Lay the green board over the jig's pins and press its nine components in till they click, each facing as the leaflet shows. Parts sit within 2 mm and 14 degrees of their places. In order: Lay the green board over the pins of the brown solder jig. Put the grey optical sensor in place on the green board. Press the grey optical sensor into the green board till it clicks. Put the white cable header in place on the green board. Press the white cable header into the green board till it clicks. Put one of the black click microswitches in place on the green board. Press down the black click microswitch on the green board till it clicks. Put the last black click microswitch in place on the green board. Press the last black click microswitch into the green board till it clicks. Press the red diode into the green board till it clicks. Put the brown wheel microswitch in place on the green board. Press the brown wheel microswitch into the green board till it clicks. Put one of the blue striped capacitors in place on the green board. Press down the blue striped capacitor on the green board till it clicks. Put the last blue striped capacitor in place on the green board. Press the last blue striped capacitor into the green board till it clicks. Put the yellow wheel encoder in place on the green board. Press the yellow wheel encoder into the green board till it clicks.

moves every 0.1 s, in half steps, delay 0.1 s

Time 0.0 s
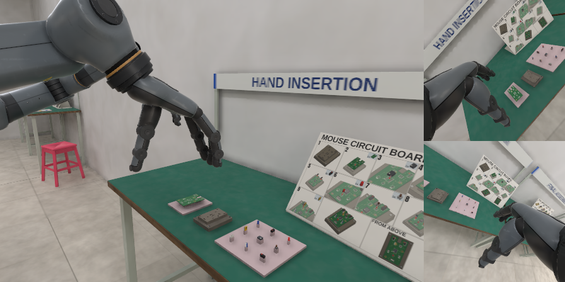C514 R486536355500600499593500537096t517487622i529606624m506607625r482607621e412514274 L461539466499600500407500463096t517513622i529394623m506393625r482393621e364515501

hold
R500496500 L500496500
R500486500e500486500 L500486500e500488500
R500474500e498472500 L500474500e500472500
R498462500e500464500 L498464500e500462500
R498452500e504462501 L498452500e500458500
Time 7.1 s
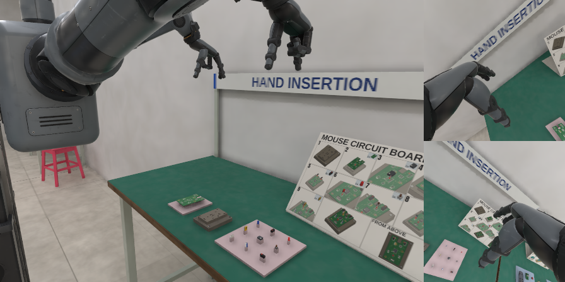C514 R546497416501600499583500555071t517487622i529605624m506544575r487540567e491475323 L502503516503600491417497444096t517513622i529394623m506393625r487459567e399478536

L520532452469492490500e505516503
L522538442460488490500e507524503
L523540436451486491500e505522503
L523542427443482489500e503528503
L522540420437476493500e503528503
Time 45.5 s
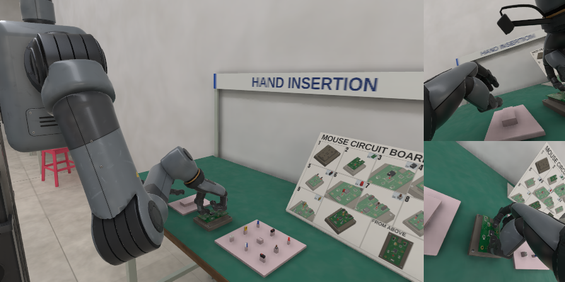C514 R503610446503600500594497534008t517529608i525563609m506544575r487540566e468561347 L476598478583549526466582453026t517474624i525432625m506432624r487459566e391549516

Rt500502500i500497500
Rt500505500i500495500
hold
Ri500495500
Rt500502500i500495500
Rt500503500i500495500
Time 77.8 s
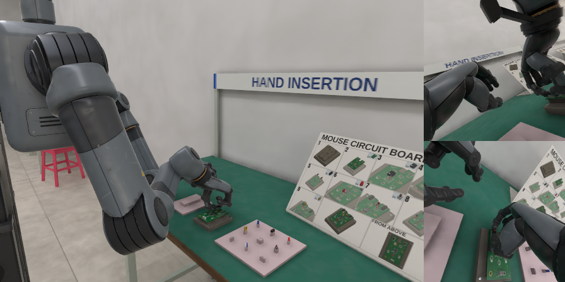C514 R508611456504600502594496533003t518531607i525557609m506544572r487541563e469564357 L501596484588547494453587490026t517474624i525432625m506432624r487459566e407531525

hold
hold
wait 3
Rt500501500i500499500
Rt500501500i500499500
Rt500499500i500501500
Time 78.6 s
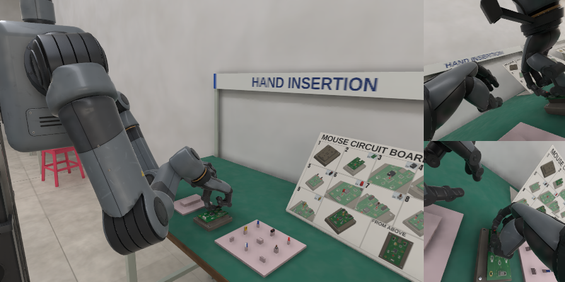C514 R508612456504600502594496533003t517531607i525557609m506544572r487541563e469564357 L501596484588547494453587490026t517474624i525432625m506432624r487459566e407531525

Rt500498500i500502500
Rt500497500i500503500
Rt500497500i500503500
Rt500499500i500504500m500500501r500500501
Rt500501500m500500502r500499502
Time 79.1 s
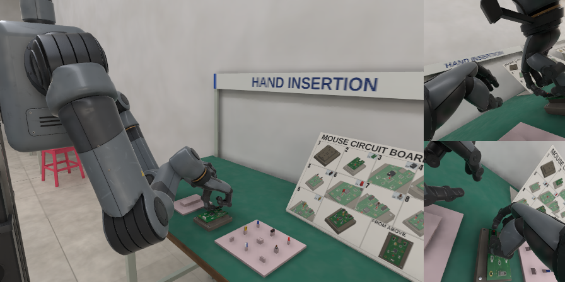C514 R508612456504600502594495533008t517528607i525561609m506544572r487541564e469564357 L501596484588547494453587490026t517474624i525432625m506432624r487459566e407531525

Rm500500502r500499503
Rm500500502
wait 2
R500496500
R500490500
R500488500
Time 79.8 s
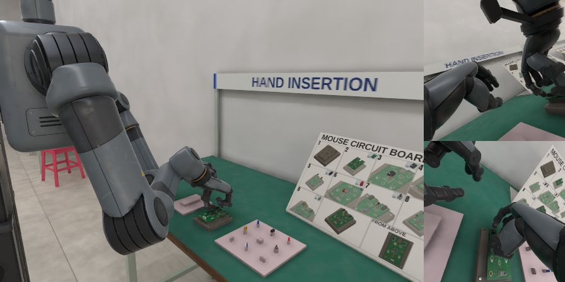C514 R508611456504600502594496533007t517529607i525563609m506544575r487540566e469564357 L501596484588547494453587490026t517474624i525432625m506432624r487459566e407531525

R498490499
R498494499
R498498499
hold
Rt500502500i500496499
Rt500504500i500494499
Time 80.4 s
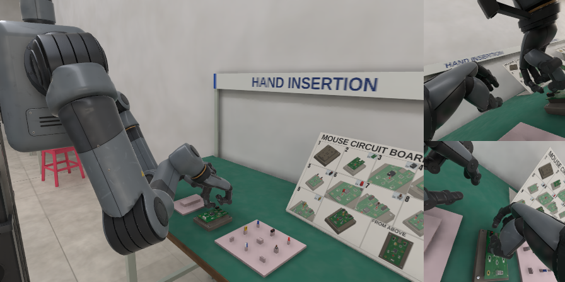C514 R508609456504600502594495533007t517529607i525563609m506544575r487540566e469563356 L501596484588547494453587490026t517474624i525432625m506432624r487459566e407531525

Rt500504500
Rt500503500i500495500
Rt500502500i500496500
Rt500503500i500495500
Rt500503500i500495500
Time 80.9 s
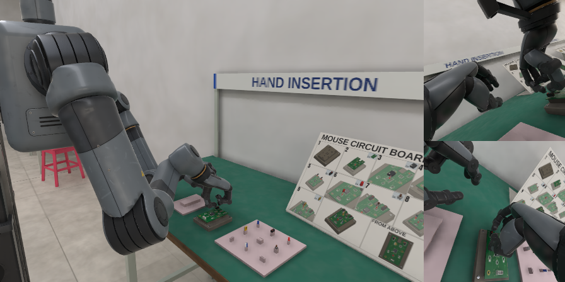C514 R508609456504600502594496533000t518534607i525554609m506544575r487540566e469564356 L501596484588547494453587490026t517474624i525432625m506432624r487459566e407531525

Rt500504500
Rt500504500
R499504502t500504500
R499506502t500505500
R500508500t500501499i500498499
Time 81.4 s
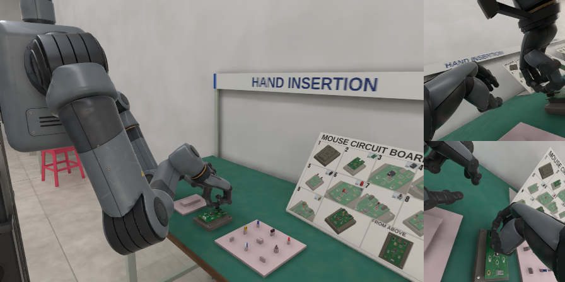C514 R508610456504600502594496533000t517538608i524551609m506544575r487540566e469564357 L501596484588547494453587490026t517474624i525432625m506432624r487459566e407531525

R498508499t501502498i500497498m500500498r500500498
Rm500500497r500500497
Ri500498499m500500497r500500497
Rt501502500m500500497r500500497
Rm500500497
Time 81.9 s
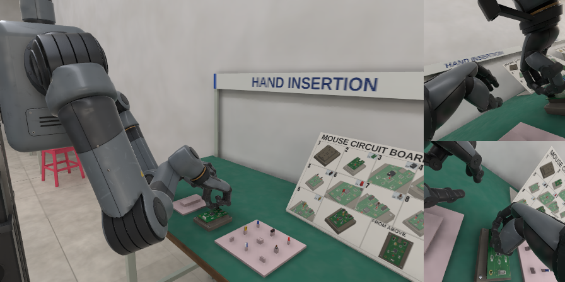C514 R507611456504600502594495533000t517540607i524549608m506544571r487540563e468564357 L501596484588547494453587490026t517474624i525432625m506432624r487459566e407531525

R501500498r500501498
R506496496t500498500i500503500m500499500r500501500
R512490492t500492502i501510501m500500504r500500503
R528484478t500489501i501514500m500500506r500499505e517488482
R547482460t500490501e522480466
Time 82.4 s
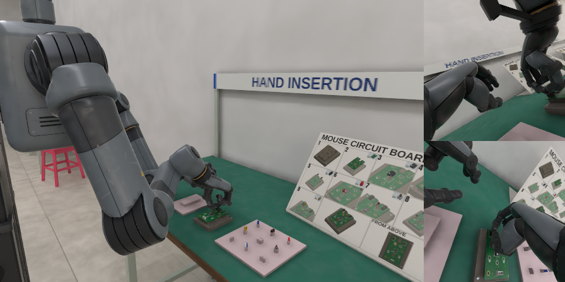C514 R509609455504600502594496533000t517535608i525556609m506544572r487541563e470563354 L501596484588547494453587490026t517474624i525432625m506432624r487459566e407531525

R567486441500500500500t500494500e520474452
R581496425t500497499r500500501e518468442
R591498423e520466443
R593498428e521466455
R590498429e518466460
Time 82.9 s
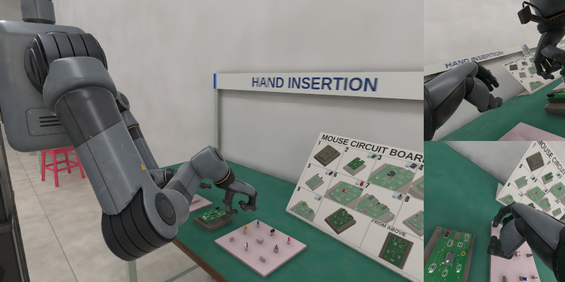C514 R530607437504600502594496533010t517527607i526565609m506544575r487540567e475554341 L501596484588547494453587490026t517474624i525432625m506432624r487459566e407531525

R581502434e516468466
R561510449e512478479
R539518467e505490489
R520524485
R505526498
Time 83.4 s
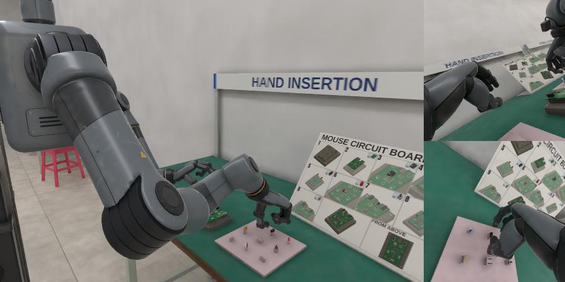C514 R547610423504600502594496533010t517527607i526565609m506544575r487540567e478549336 L501596484588547494453587490026t517474624i525432625m506432624r487459566e407531525

R499522502
R500514500
R498508499
hold
hold
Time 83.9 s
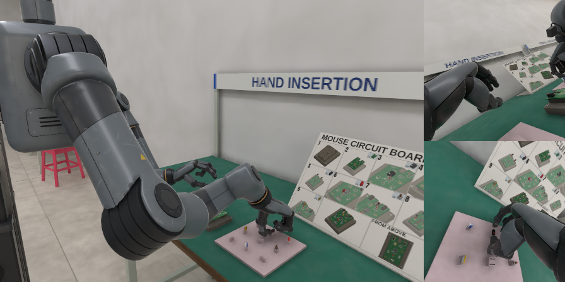C514 R547614423504600502594496533010t517527607i526565609m506544575r487540567e477551337 L501596484588547494453587490026t517474624i525432625m506432624r487459566e407531525

hold
hold
hold
hold
R501498503
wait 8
Rt500504500i499496500
hold
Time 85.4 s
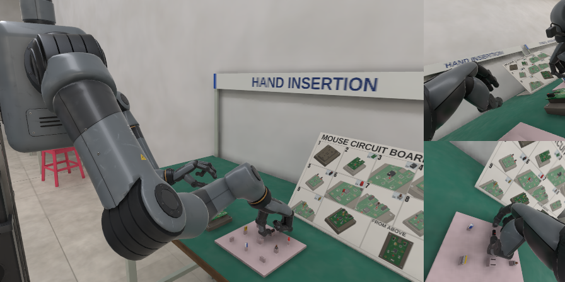C514 R547614424504600502594496533010t517527607i526564609m506544575r487540567e477551337 L501596484588547494453587490026t517474624i525432625m506432624r487459566e407531525

Rt500504500i499496500
Ri499496500
Rt500497500i499496500
R499500502i499495500
Ri499495500
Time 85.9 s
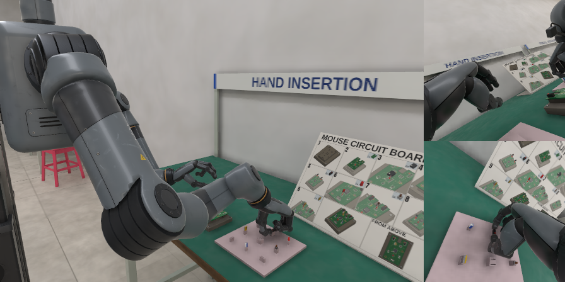C514 R547614424504600502594496533005t517529607i525557609m506544575r487540567e477551337 L501596484588547494453587490026t517474624i525432625m506432624r487459566e407531525

R500500500i500498500
R498496499t501502500i500499499m500500499r500500499
R498490499m500500497r500500498
R498482499t500503500i500498499r500500497
R500476500m500500497
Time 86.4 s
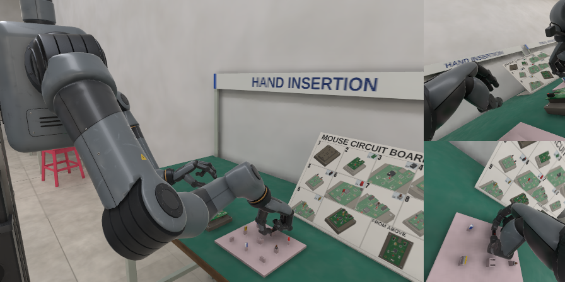C514 R547613424504600502594496533004t518529608i525556609m506544573r487540565e477550336 L501596484588547494453587490026t517474624i525432625m506432624r487459566e407531525

R500482500t500502499i500497499m500500498r500501498
R500490500t501503499m500500498
R500498500
Rr500500499
hold
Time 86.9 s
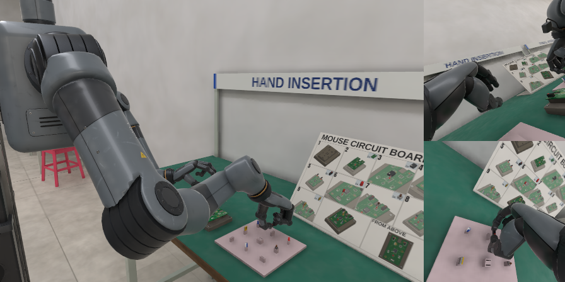C514 R547609424504600502594496533003t517530607i525555609m506544570r487541563e478550336 L501596484588547494453587490026t517474624i525432625m506432624r487459566e407531525

hold
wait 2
R497498501500496500500
R497498503498488499500
R492498507498476499500
R488498512498466499500m500500501r500500501e519470482
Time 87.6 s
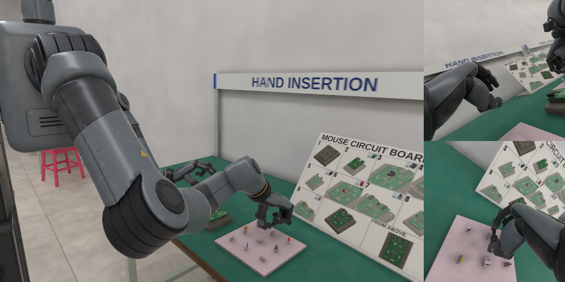C514 R546609425504600502591495542003t517530608i525555609m506544570r487541562e479548335 L501596484588547494453587490026t517474624i525432625m506432624r487459566e407531525

R483496514498452499500
R480494515497442501500
R477496520497434501500i500498500
R476498524497430501500
R474498523497428501500i500498499
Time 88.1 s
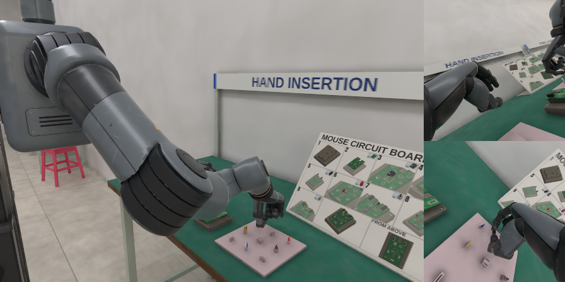C514 R541609429504600501561497579003t517530607i525555610m506544571r487541563e486538331 L501596484588547494453587490026t517474624i525432625m506432624r487459566e407531525

R475498521498428504500t500502500
R475500521498428504500
R475500521497428501500
R472500522497428501500
R469498523497428503500
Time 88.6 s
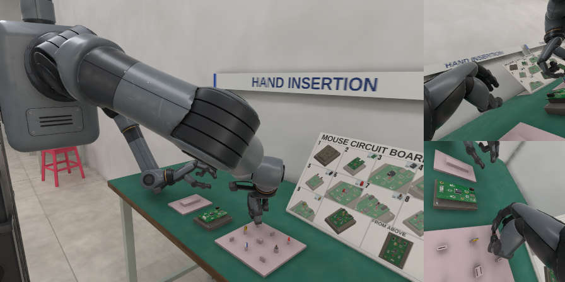C514 R534609435503600500492500600003t517530608i525555609m506544571r487541563e504519340 L501596484588547494453587490026t517474624i525432625m506432624r487459566e407531525

R465496523497428505500
R466496522497428505500
R468498521498426504500
R470498521498426504500
R469500523498426504500
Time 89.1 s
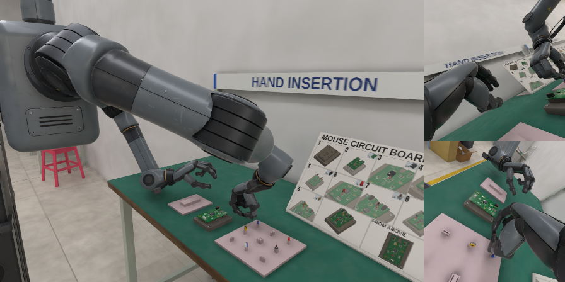C514 R525609441501600500431501572003t517530608i525555609m506544571r487541563e508523355 L501596484588547494453587490026t517474624i525432625m506432624r487459566e407531525

R469500523498428504500
R468498522498428504500
R468498521498428504500
R469500519498428504500e502502580
R469502519498430504500
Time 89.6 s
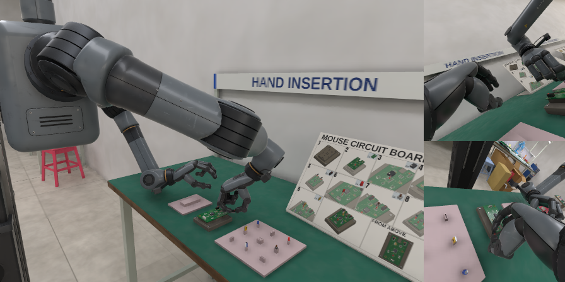C514 R517609447498600499401498513003t517530608i525555609m506544571r487541563e510526375 L501596484588547494453587490026t517474624i525432625m506432624r487459566e407531525

R475504517499438502500
R476506513499448502500
R483506508497460501500
R489506506499472502500
R494508504500484500500
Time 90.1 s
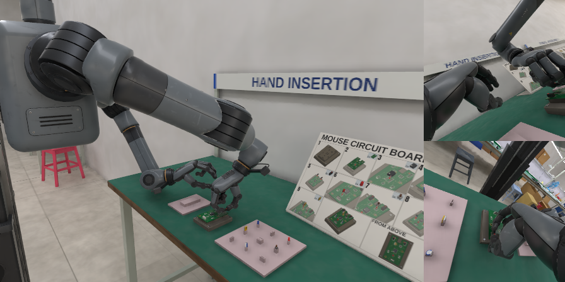C514 R512610450496600498405496469003t517530608i525555609m506544571r487541563e508528388 L501596484588547494453587490026t517474624i525432625m506432624r487459566e407531525

R497508503
R498504499500498500500
hold
Rt500502499i500498499r500500501
R500500500
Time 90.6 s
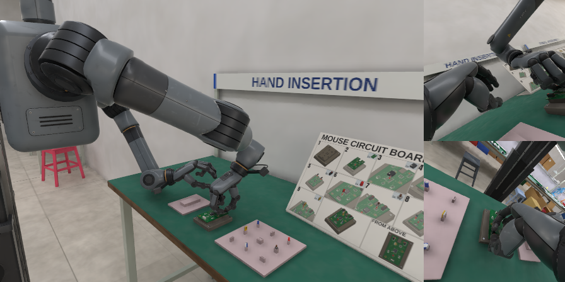C514 R511611450496600497406496465001t517532608i525553609m506544571r487541563e507528389 L501596484588547494453587490026t517474624i525432625m506432624r487459566e407531525

Ri500498500
hold
hold
Rt501502500i500498499
hold
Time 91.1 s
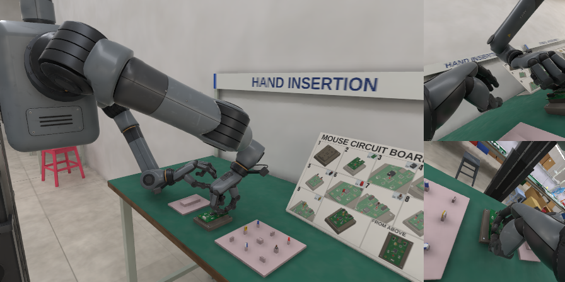C514 R511611450496600497406496466000t517532607i524552609m506544571r487541564e507528389 L501596484588547494453587490026t517474624i525432625m506432624r487459566e407531525

hold
Rt500502500
hold
hold
hold
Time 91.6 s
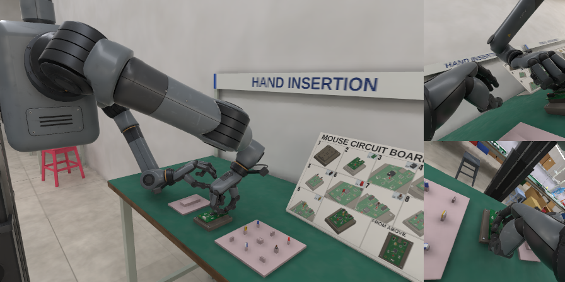C514 R511611450496600498406496466000t517533608i524552609m506544571r487541564e507528389 L501596484588547494453587490026t517474624i525432625m506432624r487459566e407531525

Ri500498500
hold
hold
Rt501502499
Ri500498499
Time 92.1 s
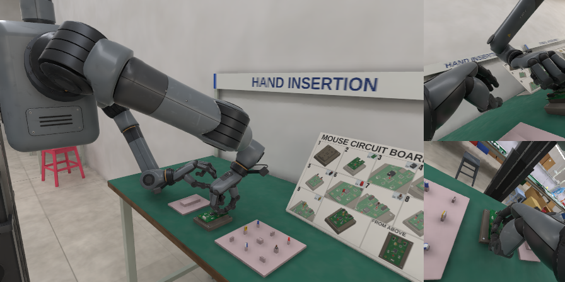C514 R511611450497600498406496466000t517533608i524551609m506544571r487541564e507528389 L501596484588547494453587490026t517474624i525432625m506432624r487459566e407531525

hold
hold
Rt500502500
hold
hold
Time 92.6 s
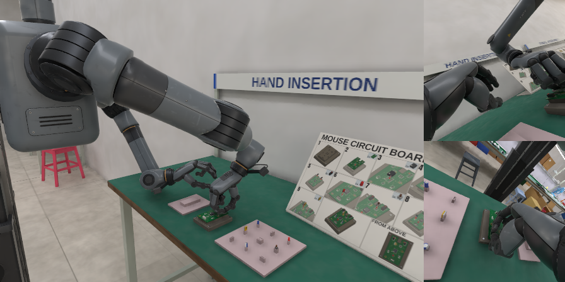C514 R511611450497600498406496466000t517534607i524551609m506544571r487541564e507528389 L501596484588547494453587490026t517474624i525432625m506432624r487459566e407531525

hold
hold
hold
hold
hold
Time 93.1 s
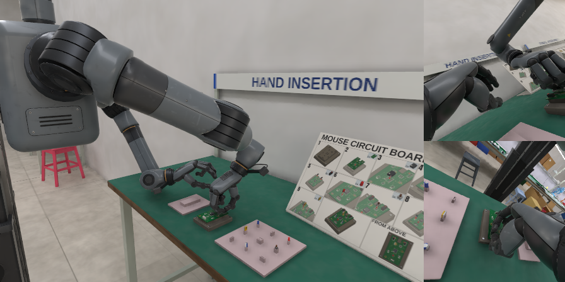C514 R511611450497600498406496466000t516534608i524551609m506544571r487541564e507528389 L501596484588547494453587490026t517474624i525432625m506432624r487459566e407531525

hold
hold
hold
hold
hold
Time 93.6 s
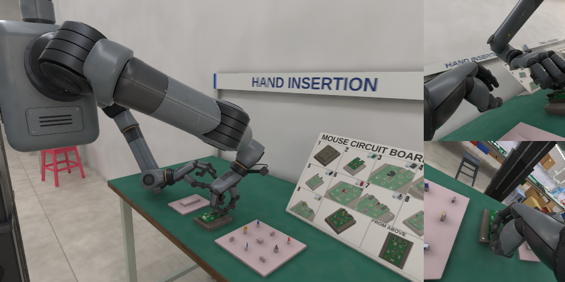C514 R511611450497600497406496466000t516534608i524551609m506544571r487541564e507528389 L501596484588547494453587490026t517474624i525432625m506432624r487459566e407531525

hold
hold
hold
hold
hold
hold
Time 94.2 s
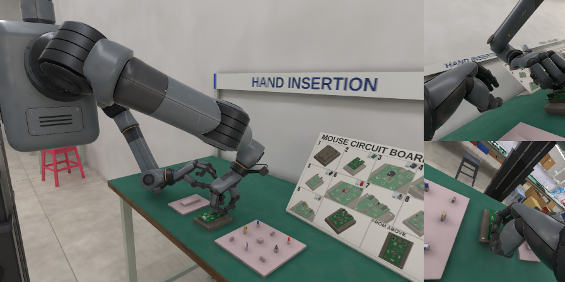C514 R511611450497600497406496466000t516534608i524551609m506544571r487541564e507528389 L501596484588547494453587490026t517474624i525432625m506432624r487459566e407531525

hold
hold
hold
hold
hold
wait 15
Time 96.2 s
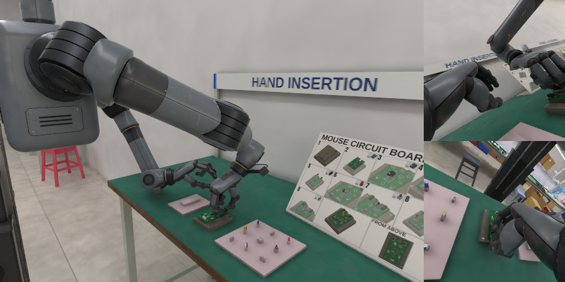C514 R511611450497600497406496466000t516534608i524551609m506544571r487541564e507528389 L501596484588547494453587490026t517474624i525432625m506432624r487459566e407531525

hold
hold
hold
hold
hold
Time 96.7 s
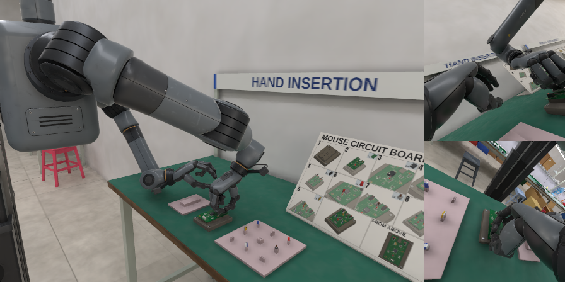C514 R511611450497600497406496466000t516534608i524551609m506544571r487541564e507528389 L501596484588547494453587490026t517474624i525432625m506432624r487459566e407531525

hold
hold
hold
hold
hold
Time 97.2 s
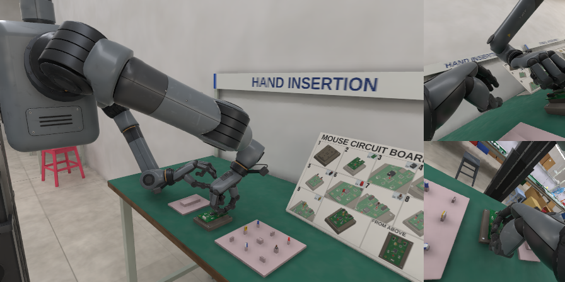C514 R511611450497600497406496466000t516534608i524551609m506544571r487541564e507528389 L501596484588547494453587490026t517474624i525432625m506432624r487459566e407531525

hold
hold
hold
hold
hold
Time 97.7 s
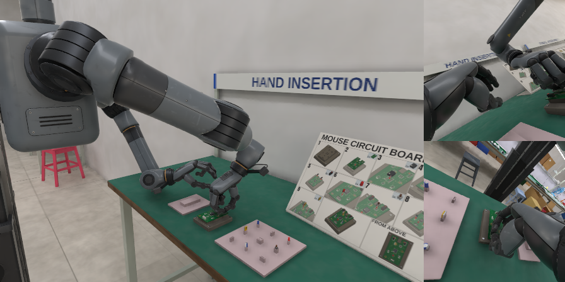C514 R511611450497600497406496466000t516534608i524551609m506544571r487541564e507528389 L501596484588547494453587490026t517474624i525432625m506432624r487459566e407531525

hold
hold
hold
hold
hold
hold
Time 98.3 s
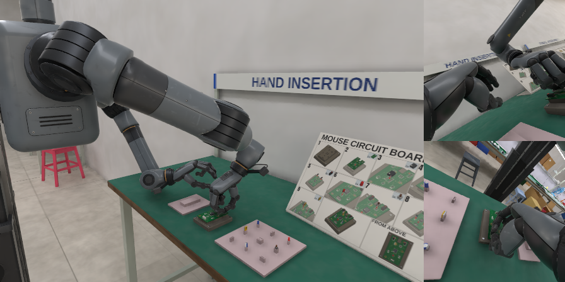C514 R511611450497600497406496466000t516534608i524551609m506544571r487541564e507528389 L501596484588547494453587490026t517474624i525432625m506432624r487459566e407531525

hold
hold
hold
hold
hold
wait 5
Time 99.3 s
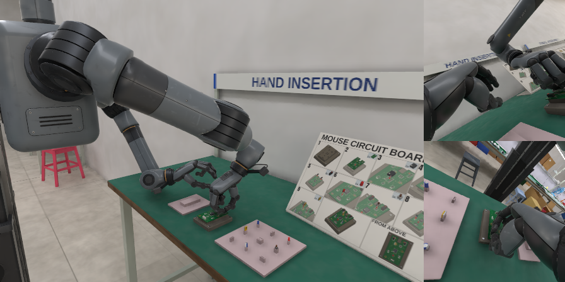C514 R511611450497600497406496466000t516534608i524551609m506544571r487541564e507528389 L501596484588547494453587490026t517474624i525432625m506432624r487459566e407531525

hold
hold
hold
R503502499
hold
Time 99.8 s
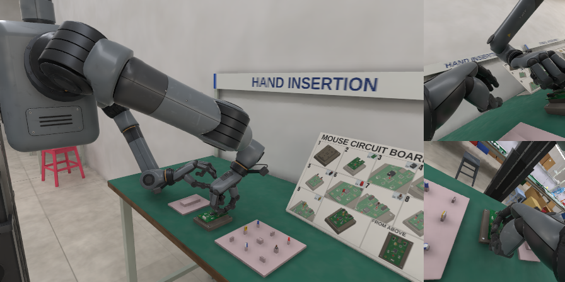C514 R511611450497600497406496466000t516534608i524551609m506544571r487541564e507528389 L501596484588547494453587490026t517474624i525432625m506432624r487459566e407531525

R503502497
hold
hold
R501504498
hold
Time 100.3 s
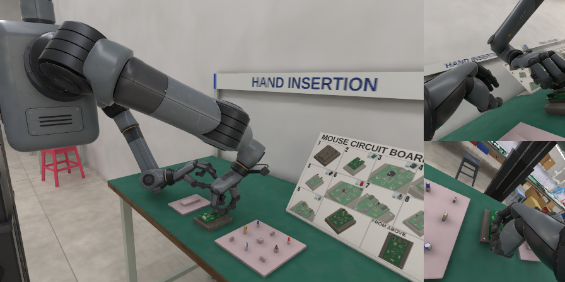C514 R512611450497600498406496466000t516534608i524551609m506544571r487541564e507528389 L501596484588547494453587490026t517474624i525432625m506432624r487459566e407531525

hold
hold
hold
Rt501502499
hold
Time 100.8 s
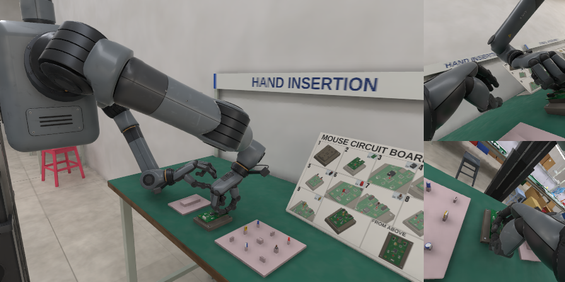C514 R512611450497600497406496466000t517534608i524550608m506544571r487541564e507528389 L501596484588547494453587490026t517474624i525432625m506432624r487459566e407531525

hold
hold
hold
hold
hold
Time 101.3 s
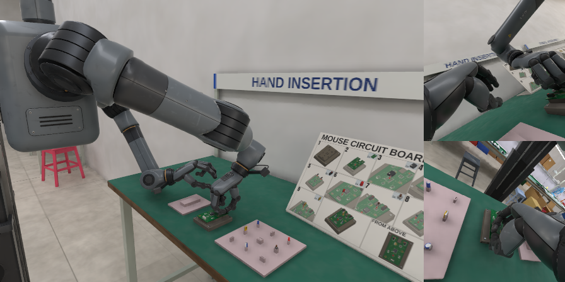C514 R512611450497600497406496466000t517534607i524550608m506544571r487541564e507528389 L501596484588547494453587490026t517474624i525432625m506432624r487459566e407531525

hold
hold
hold
hold
hold
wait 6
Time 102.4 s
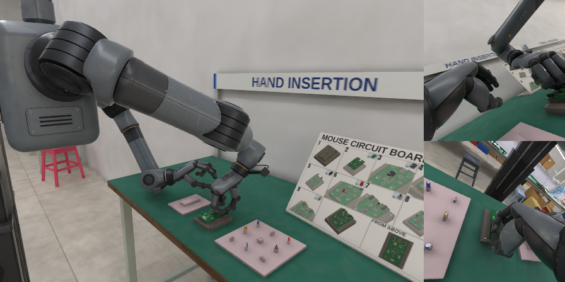C514 R512611450497600498406496466000t517534607i524550608m506544571r487541564e507528389 L501596484588547494453587490026t517474624i525432625m506432624r487459566e407531525

hold
hold
hold
hold
hold
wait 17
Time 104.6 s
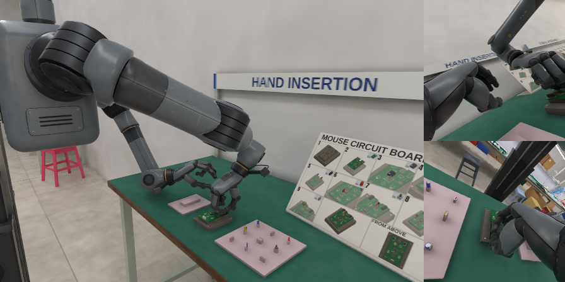C514 R512611450497600498406496466000t517534607i524550608m506544571r487541564e507528389 L501596484588547494453587490026t517474624i525432625m506432624r487459566e407531525

hold
hold
hold
hold
hold
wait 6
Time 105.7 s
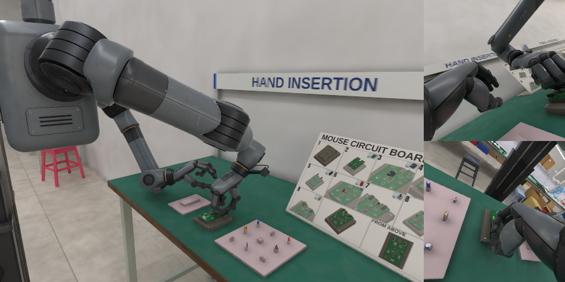C514 R512611450497600498406496466000t517535607i524550608m506544571r487541564e507528389 L501596484588547494453587490026t517474624i525432625m506432624r487459566e407531525

hold
hold
hold
hold
hold
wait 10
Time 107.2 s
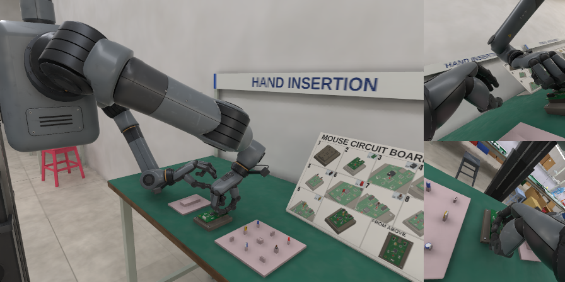C514 R512611450497600498406496466000t517535607i524550608m506544571r487541564e507528389 L501596484588547494453587490026t517474624i525432625m506432624r487459566e407531525

hold
hold
hold
hold
hold
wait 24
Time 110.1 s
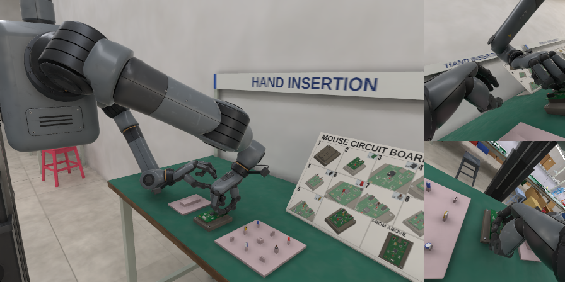C514 R512611450497600498406496466000t517535607i524550608m506544571r487541564e507528389 L501596484588547494453587490026t517474624i525432625m506432624r487459566e407531525

hold
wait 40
Rm500500501
Ri500501500
Rt500501500i500504501m500500502r500499501
Rt501500500i501507501m500500503r500499503
